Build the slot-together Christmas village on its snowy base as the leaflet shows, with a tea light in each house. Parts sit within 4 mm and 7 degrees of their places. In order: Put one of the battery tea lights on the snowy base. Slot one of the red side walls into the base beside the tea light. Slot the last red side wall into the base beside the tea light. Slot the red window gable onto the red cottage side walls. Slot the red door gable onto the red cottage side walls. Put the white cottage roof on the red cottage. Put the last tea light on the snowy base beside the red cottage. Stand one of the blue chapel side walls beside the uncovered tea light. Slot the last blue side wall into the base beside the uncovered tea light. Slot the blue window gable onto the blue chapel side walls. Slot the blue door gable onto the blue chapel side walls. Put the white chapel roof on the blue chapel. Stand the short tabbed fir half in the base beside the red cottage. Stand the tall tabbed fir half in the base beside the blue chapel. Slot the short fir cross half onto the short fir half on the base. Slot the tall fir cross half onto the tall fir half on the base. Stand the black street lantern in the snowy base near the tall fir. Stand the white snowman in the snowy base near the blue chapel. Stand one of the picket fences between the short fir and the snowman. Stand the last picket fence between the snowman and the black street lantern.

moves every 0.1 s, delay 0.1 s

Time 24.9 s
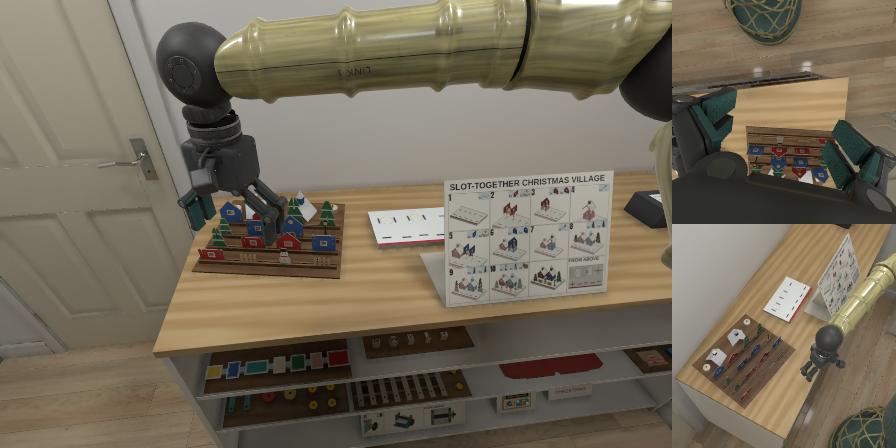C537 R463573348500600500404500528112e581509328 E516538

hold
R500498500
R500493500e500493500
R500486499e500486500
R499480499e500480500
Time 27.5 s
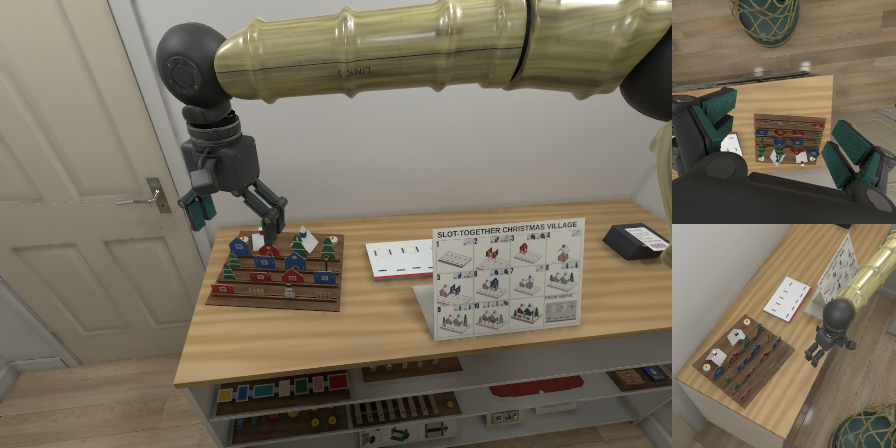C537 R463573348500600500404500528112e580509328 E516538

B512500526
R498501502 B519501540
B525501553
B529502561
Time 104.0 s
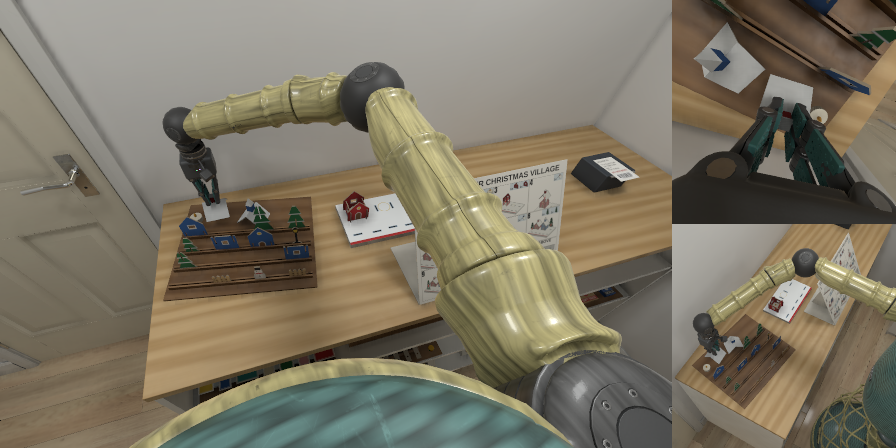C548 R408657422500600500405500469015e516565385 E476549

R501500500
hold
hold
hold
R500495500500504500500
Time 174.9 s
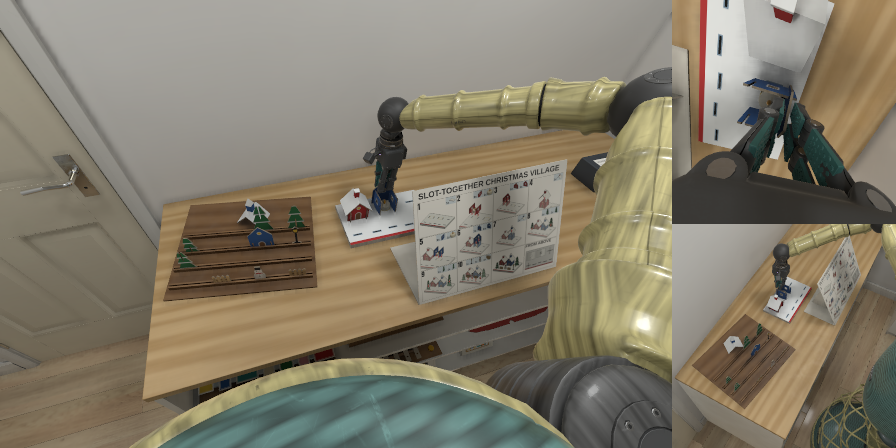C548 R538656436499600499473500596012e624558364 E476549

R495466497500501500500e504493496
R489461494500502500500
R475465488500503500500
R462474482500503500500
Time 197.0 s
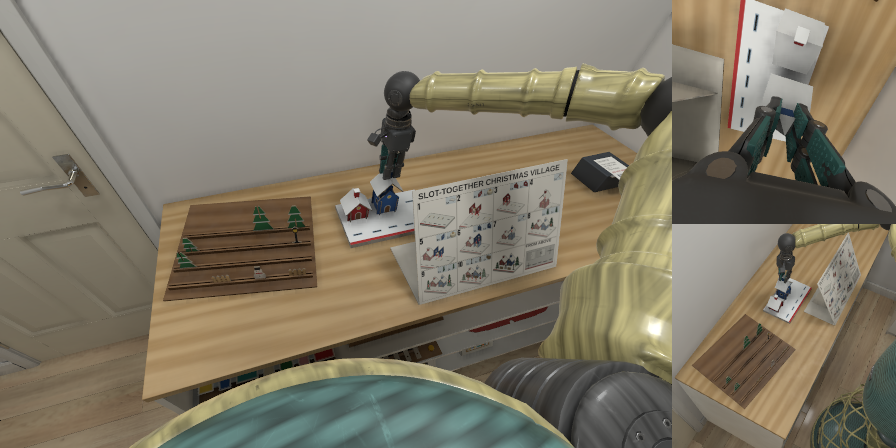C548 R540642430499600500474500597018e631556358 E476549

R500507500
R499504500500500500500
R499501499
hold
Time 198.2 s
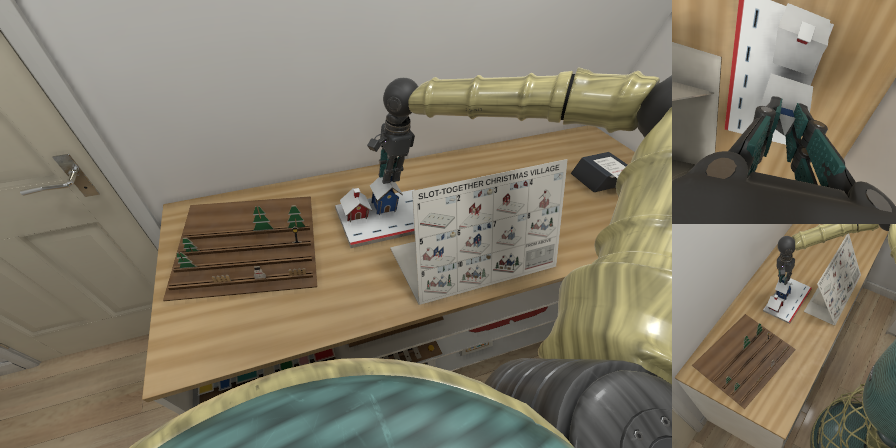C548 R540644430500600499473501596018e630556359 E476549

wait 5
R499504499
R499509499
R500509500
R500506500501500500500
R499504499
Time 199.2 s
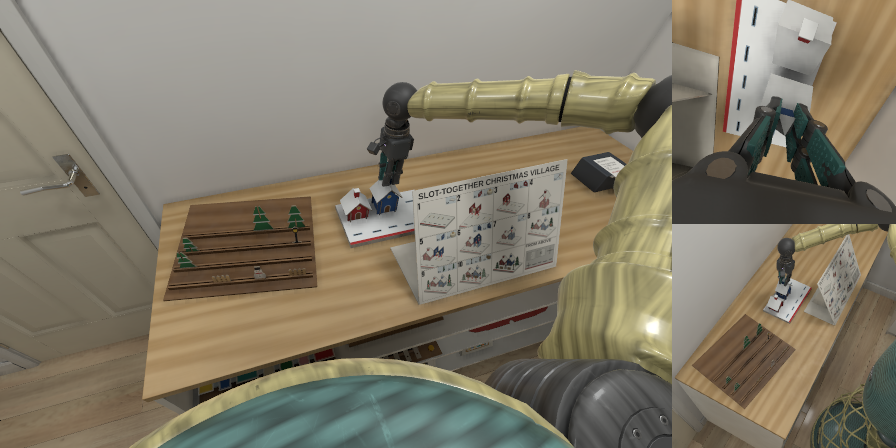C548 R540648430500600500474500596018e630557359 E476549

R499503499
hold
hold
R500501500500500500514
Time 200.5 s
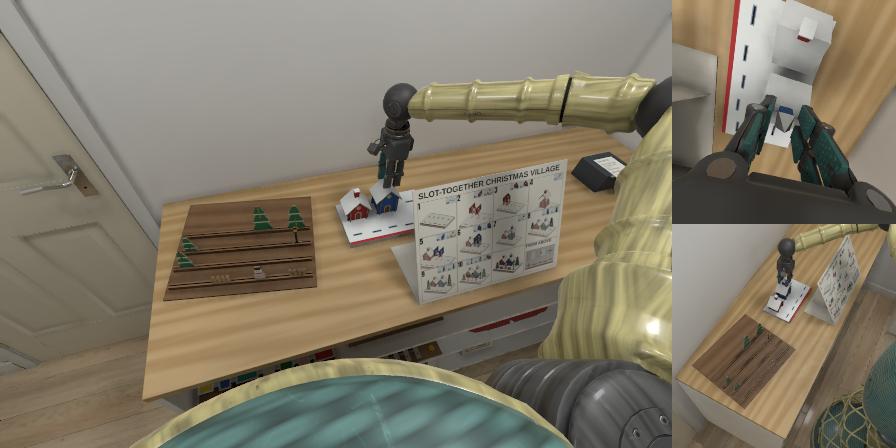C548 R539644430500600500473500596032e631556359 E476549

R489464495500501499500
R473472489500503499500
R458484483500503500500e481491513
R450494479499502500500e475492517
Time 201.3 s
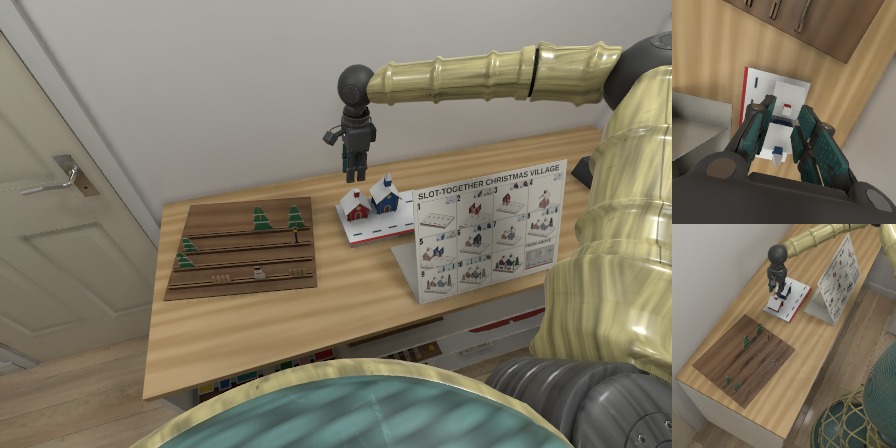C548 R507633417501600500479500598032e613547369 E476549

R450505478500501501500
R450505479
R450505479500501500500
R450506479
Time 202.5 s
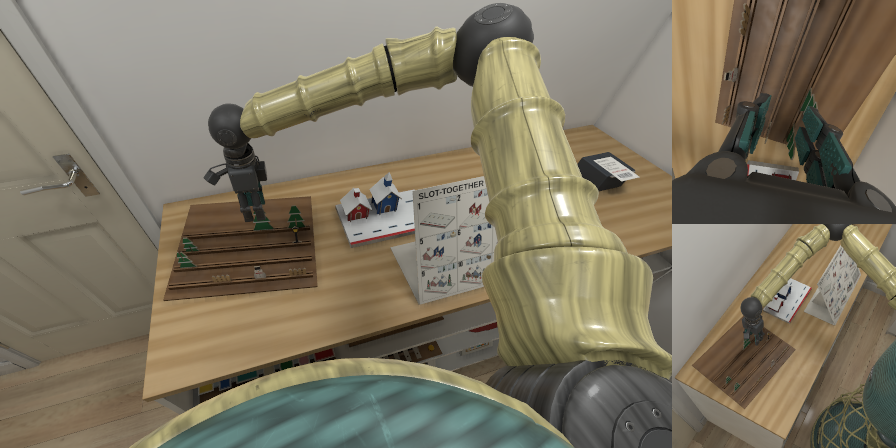C548 R443641390500600500483500599045e556545386 E476549

R451508479
R450508479501501501500
R451508479501502501500
R452509479500502501500
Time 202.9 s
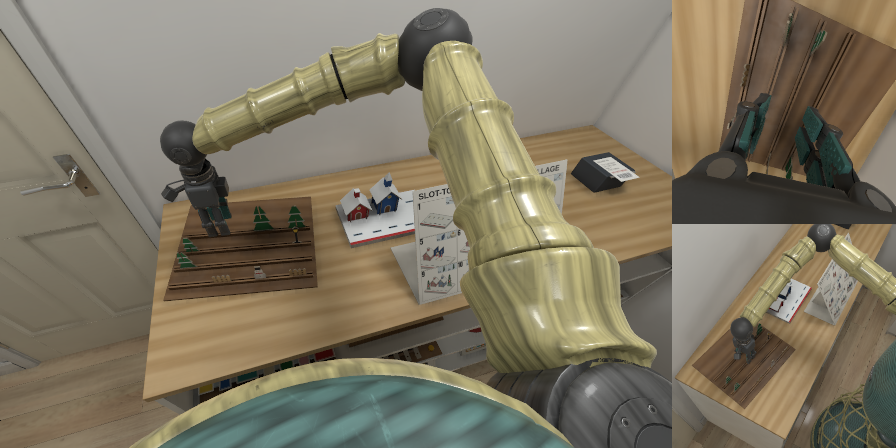C548 R421645381500600500486500599045e534547386 E476549

R453509480
R458509482500501501500e460512494
R466509485500502501500
R476509490500502501500
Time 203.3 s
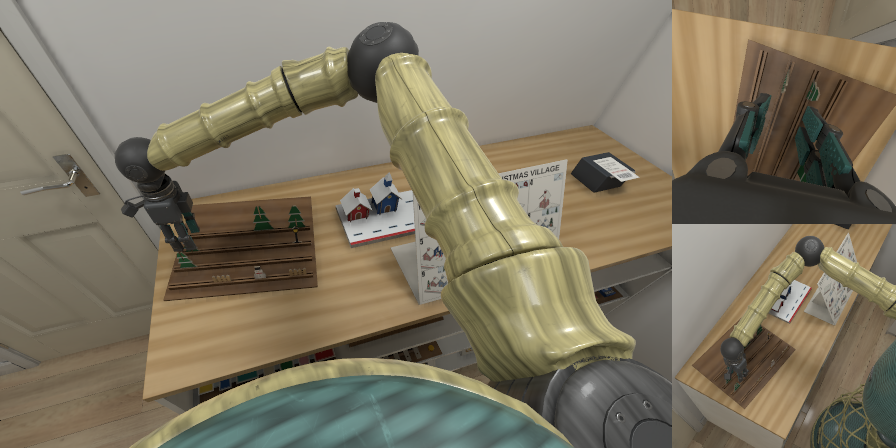C548 R404649374500600499488501599045e516551383 E476549

R484508494501502501500
R492508497
R497507498
R501504500
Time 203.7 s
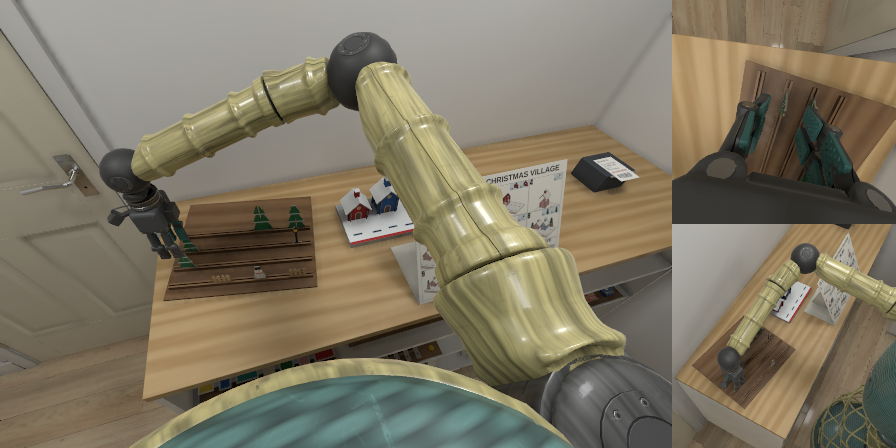C548 R399653372499600500490500599045e511553382 E476549

hold
hold
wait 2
R500500500
hold
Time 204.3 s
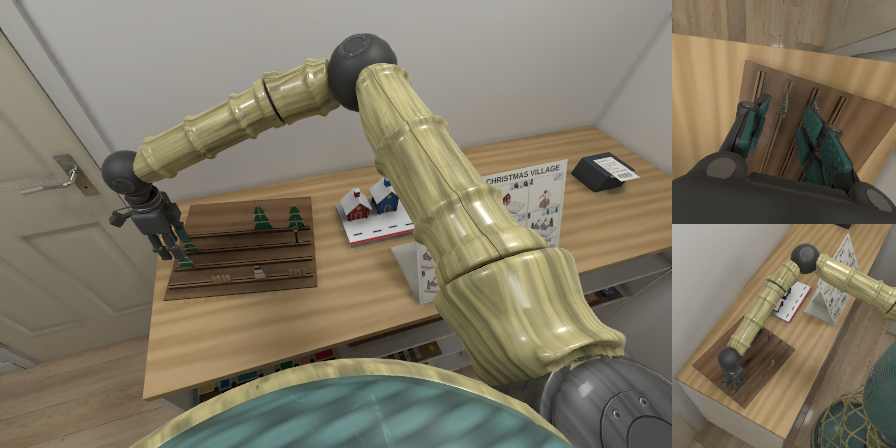C548 R399653372499600500490500599045e511553382 E476549

R501500500
hold
R500500500
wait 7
R500510500500500500472
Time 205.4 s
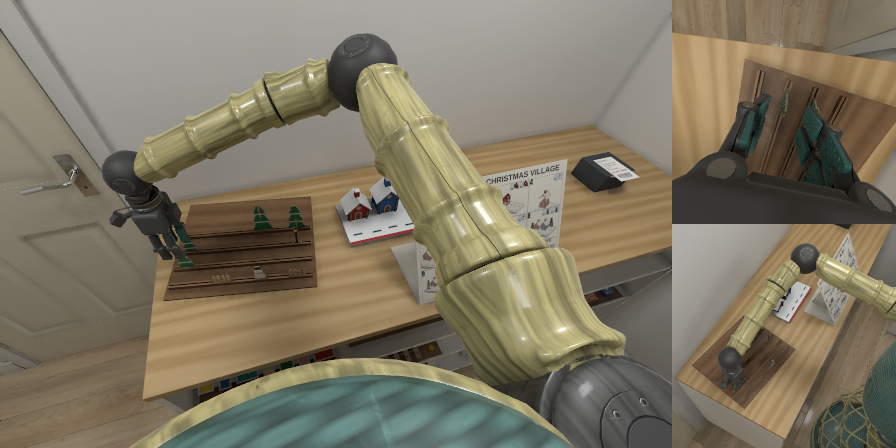C548 R399653372499600500490500599045e511553382 E476549

R500520500
R500525500
R500523500
R500518499
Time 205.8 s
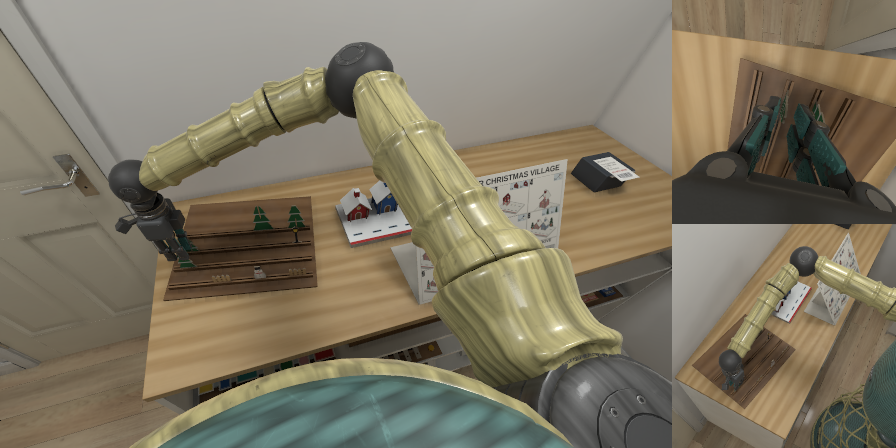C548 R399661372499600500490500599017e510558382 E476549

R500512500500500500500
R500506500
hold
hold
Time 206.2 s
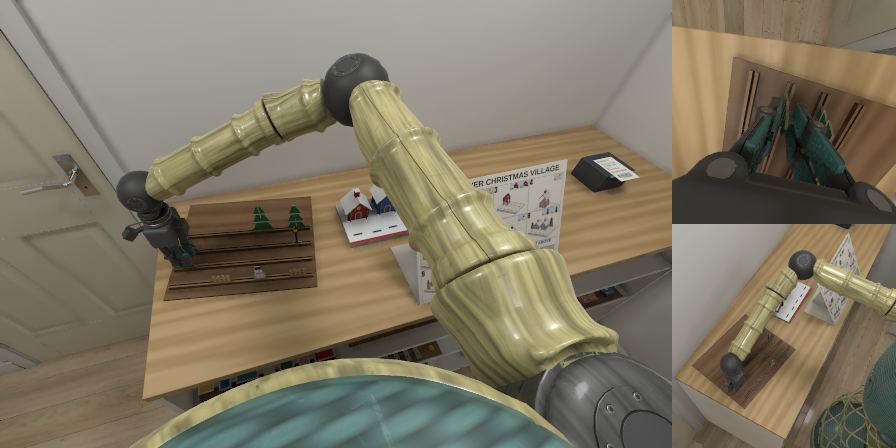C548 R399666372500600500490500599017e509560382 E476549

R500500499500500500483
hold
R500500500
hold
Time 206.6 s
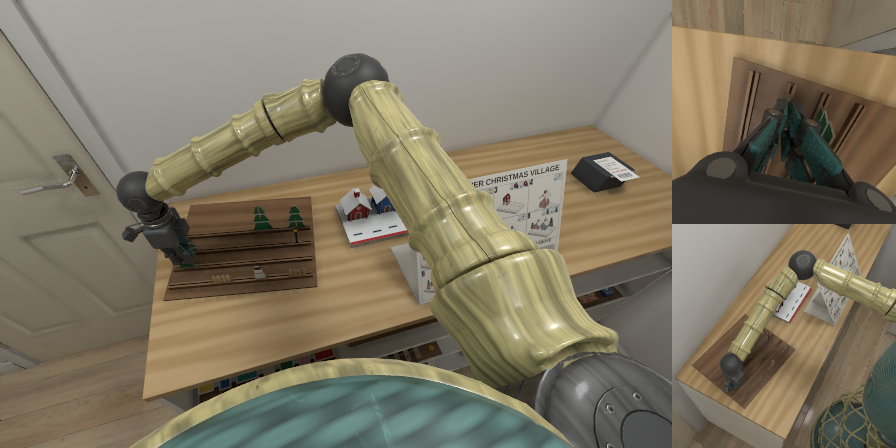C548 R399666372500600500490500599002e509560382 E476549

R500496500
R500491500
R500484500
R500479500
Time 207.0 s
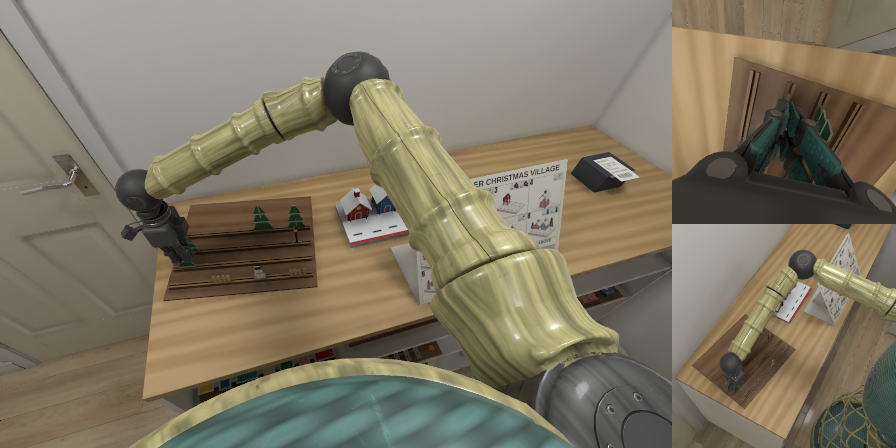C548 R399662372499600500490500599002e510558382 E476549

R500477500
R500478500
R500485499
R500493500
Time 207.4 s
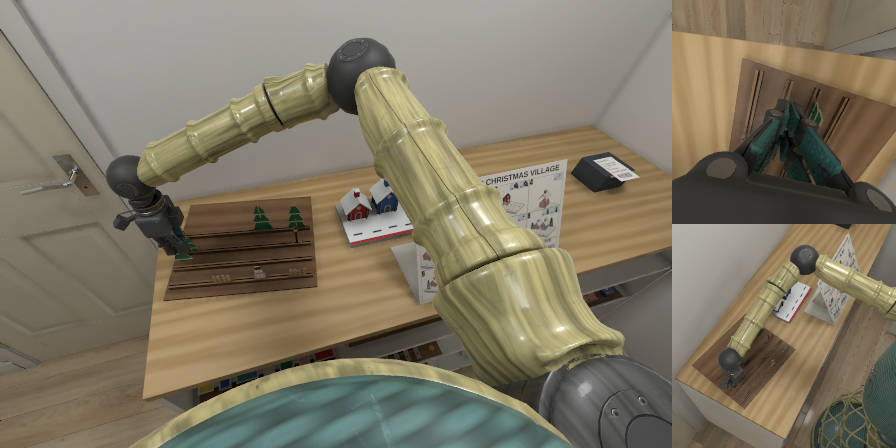C548 R399654373499600500490500599002e511553382 E476549

hold
hold
hold
R508494501502499501500
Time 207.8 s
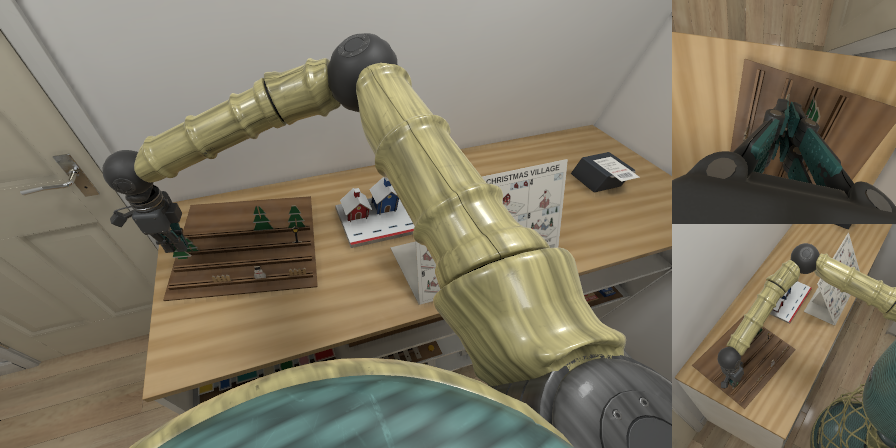C548 R399653373499600500490500599002e511553382 E476549

R518488503503498502500
R532486507504498502500
R544488509503498501500
R550490511503498501500
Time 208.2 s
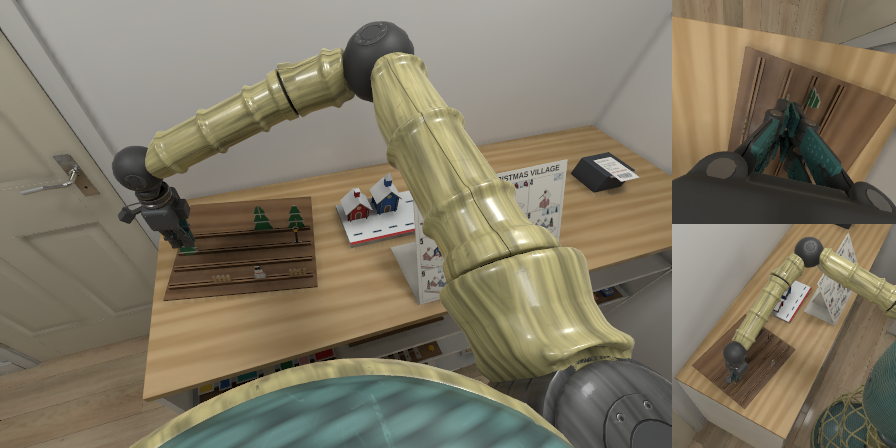C548 R409649375497600505487495599002e525546384 E476549

R552492511502498501500e555492506
R552493511502499501500
R553493511502499500500
R553493511502499500500
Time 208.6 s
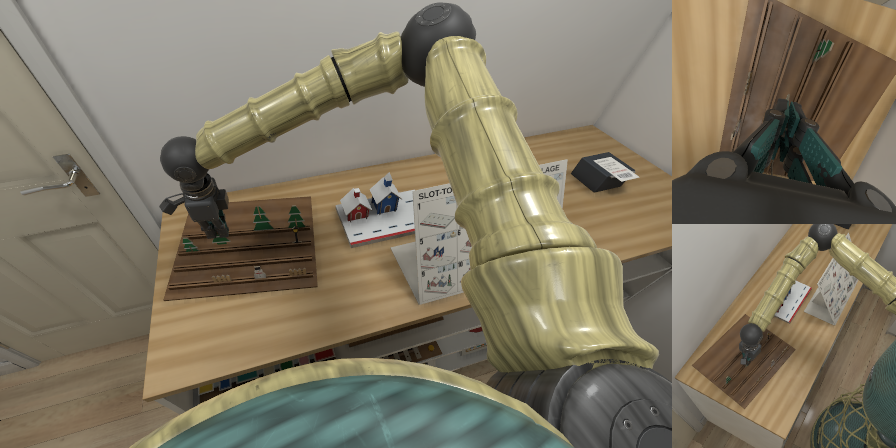C548 R435645380494599509485490598002e548542385 E476549

R553494511501499500500
R553495511501499500500
R553495511502499500500e555498491
R552495511503498500500e556501489
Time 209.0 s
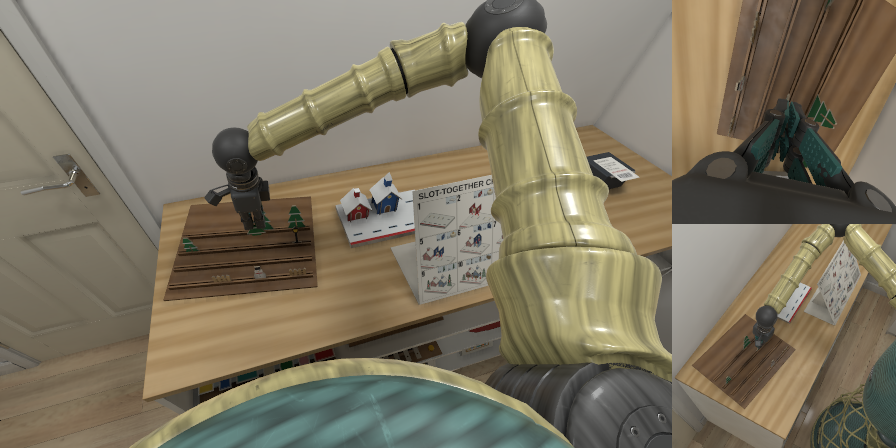C548 R455643384493599511483488598002e573540383 E476549

R552495511503498500500e556503487
R553497511502499500500
R553498511502499500500
R552500512502499500500
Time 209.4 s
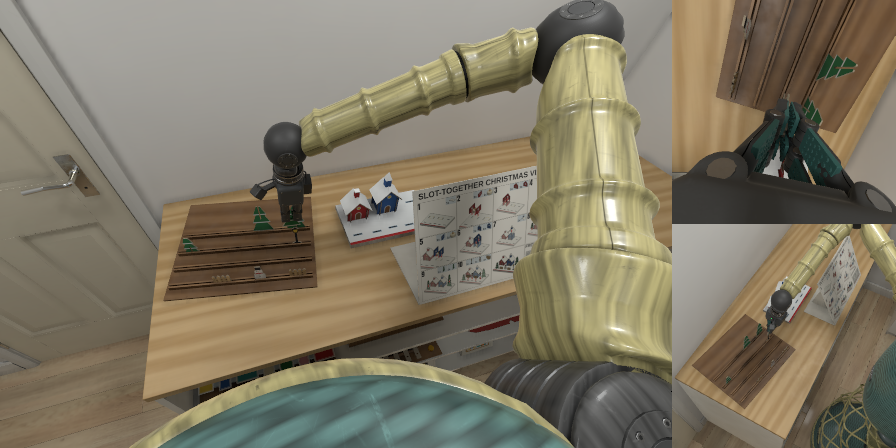C548 R478641389491598515481484597002e598542376 E476549

R552503511503499500500
R552506511503498501500e553516474
R551510510504498501500e553520472
R548517510504498501500
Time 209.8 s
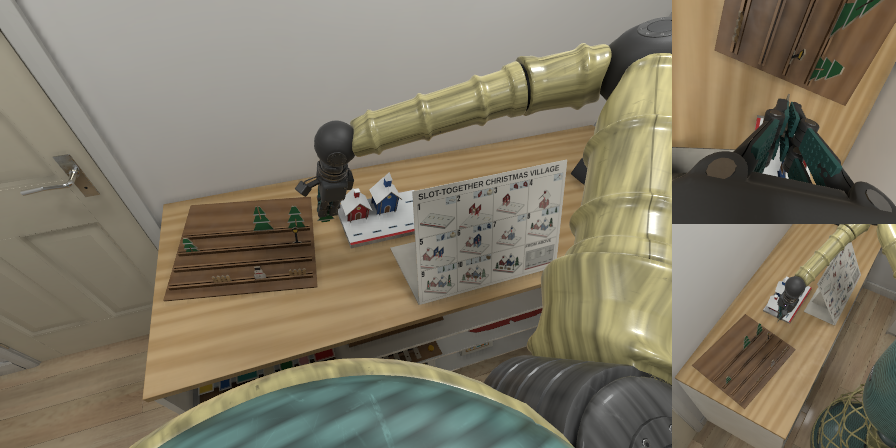C548 R501643394489598519479479596002e621548364 E476549

R542523509505498501500
R530528506504498501500
R518528503504498501500
R508524502503498500500
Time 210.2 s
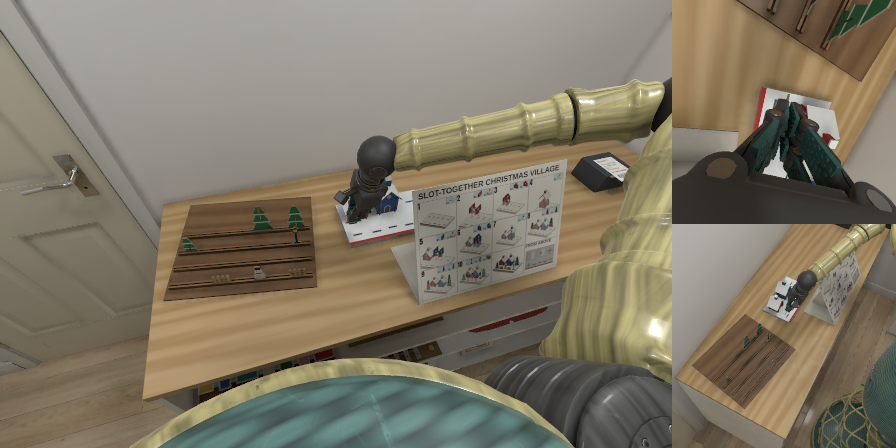C548 R517654397487596524477473593002e633556357 E476549

R502517500502499500500
R500511499
R500507499
R500503500
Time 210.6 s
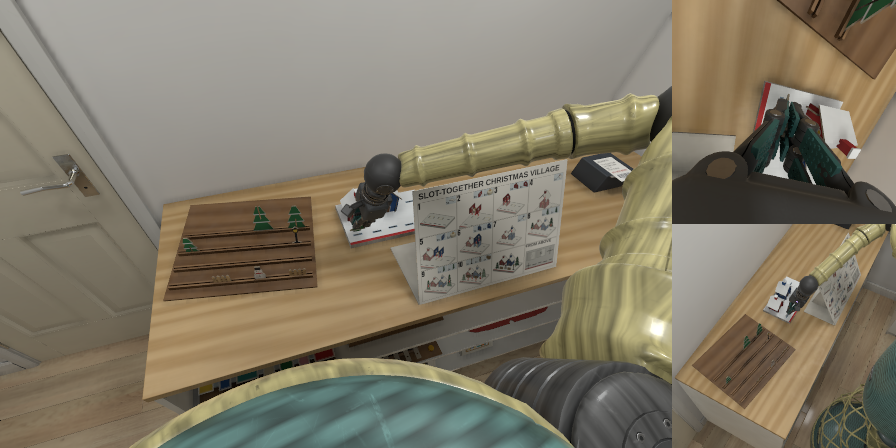C548 R518661397486595527476471592002e633558357 E476549

R499501500
hold
hold
hold
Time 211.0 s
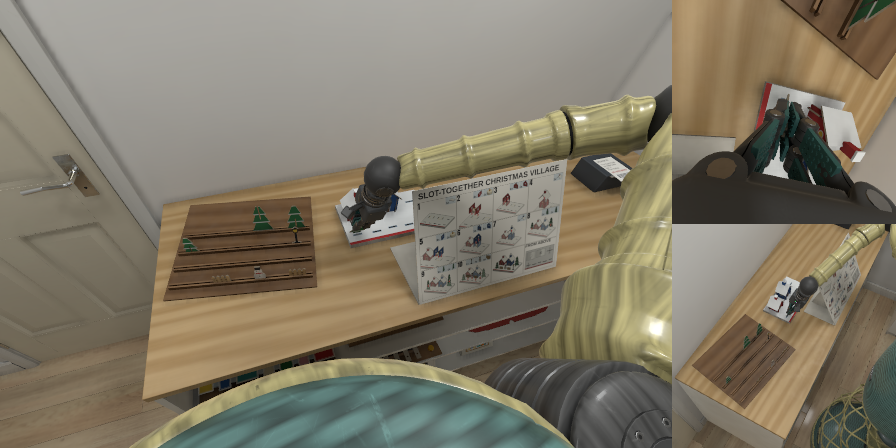C548 R518661398486595527476471592002e633558357 E476549

hold
hold
R499499499
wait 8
R500503501
R500507501500499499500
R499507500
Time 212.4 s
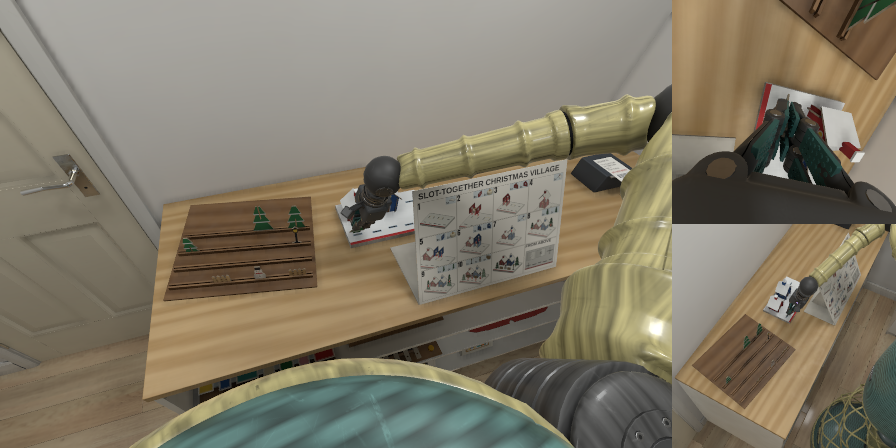C548 R518662398486595526475471592002e632558358 E476549

R499504500
R500502498
R501502496
R502502494
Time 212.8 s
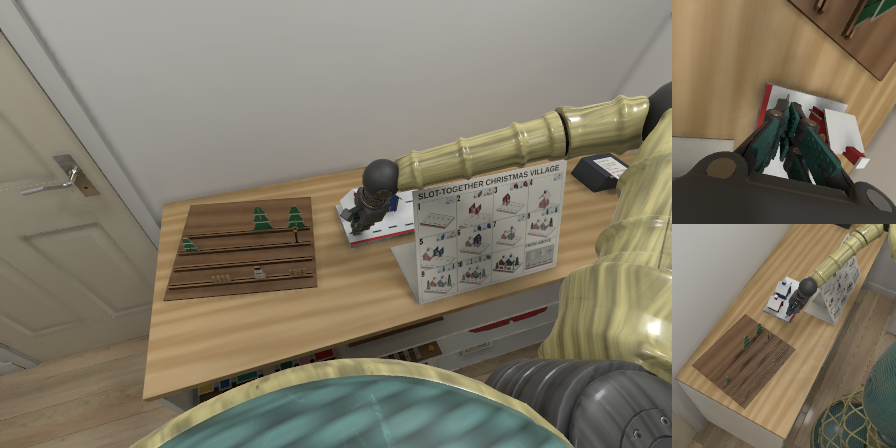C548 R518664398487595527475470592002e632558358 E476549

R501502495
R500500498495500499500e499501501
R500500502491500497500
R500500506489500496500
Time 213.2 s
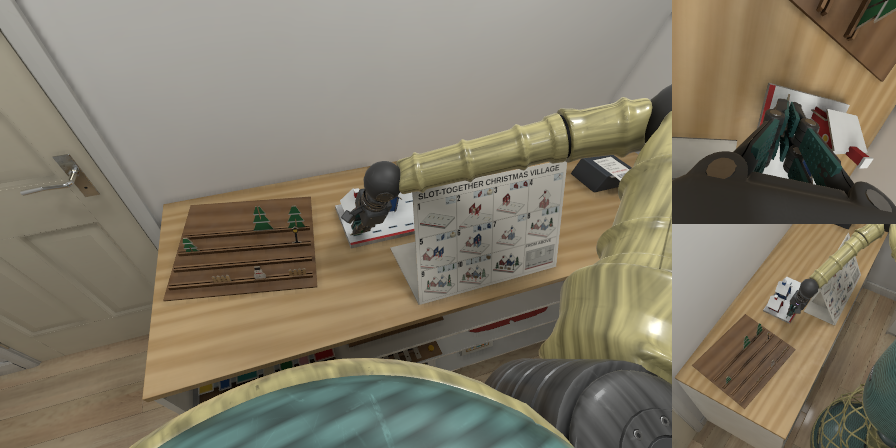C548 R518663397487596523474474593002e631558359 E476549

R501500508488500496500
R501501508489500496500
R500501507491500497500
R498501505494500496500
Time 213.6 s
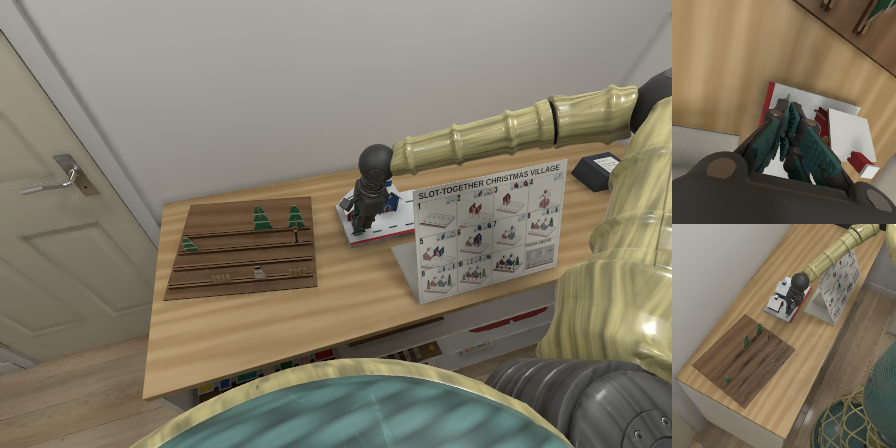C548 R519663400492599507473491596002e626555362 E476549

R497503504496500494500
R495505502497500494500
R495505502498500496500
R497503501500500498500
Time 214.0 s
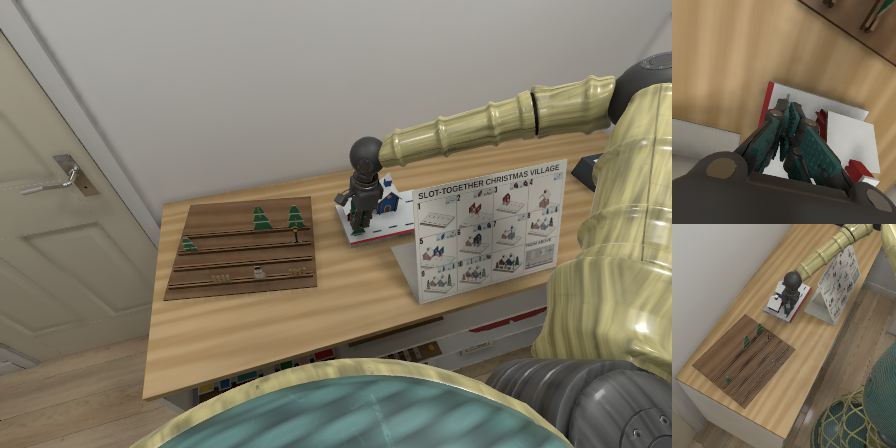C548 R517665401500600499473501596002e619553367 E476549

hold
hold
R499501500500500500514
R499501500500500500506
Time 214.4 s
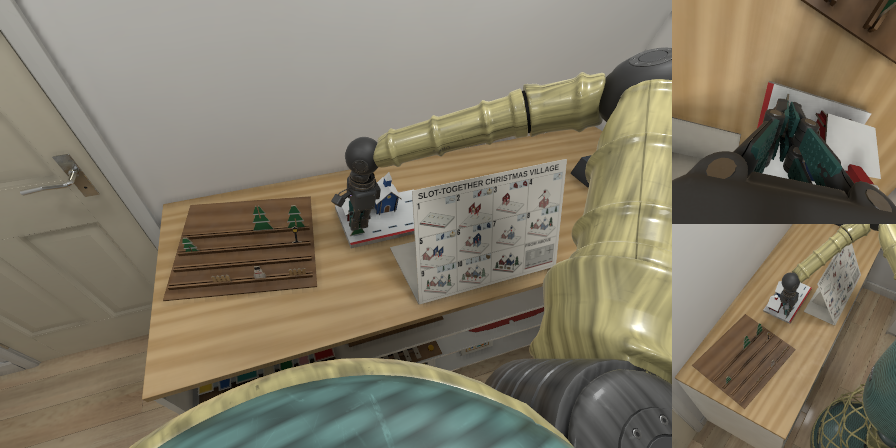C548 R517665401500600499473501596003e618553368 E476549

R499501500
hold
hold
hold
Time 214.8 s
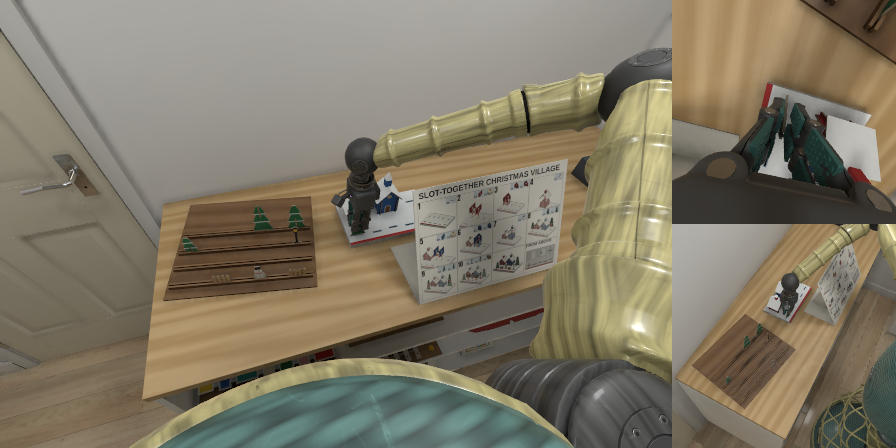C548 R517665401500600499473501596012e618553368 E476549

hold
hold
R500488500
R499476500
R496466500500501500500
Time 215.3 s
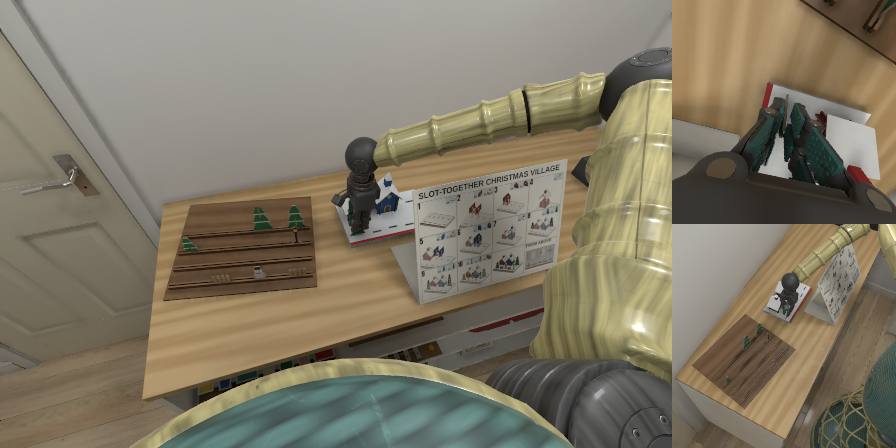C548 R517662401500600499473500596012e619552366 E476549

R490463500500502500500
R473469501500503500500
R456478502500504500533e465487518
R446486503500504499500e455489523
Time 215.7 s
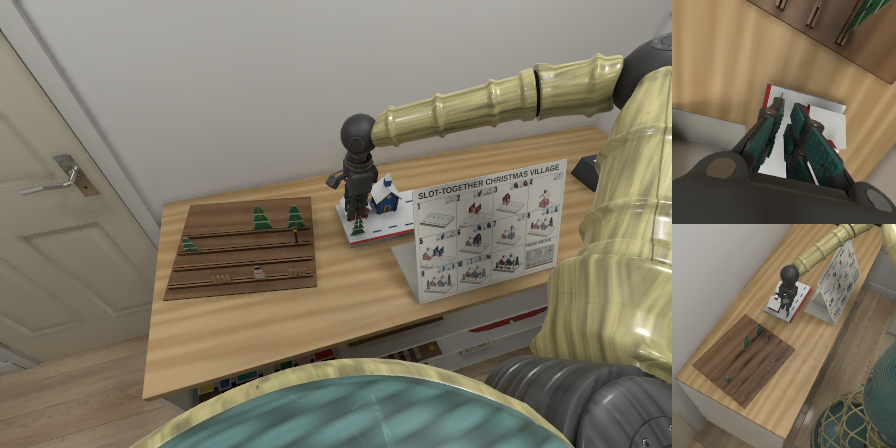C548 R508648402499600500476500597012e612545370 E476549

R445490504500503500500
R446492503500502500500
R447492503500502500500
R445493503501502501500
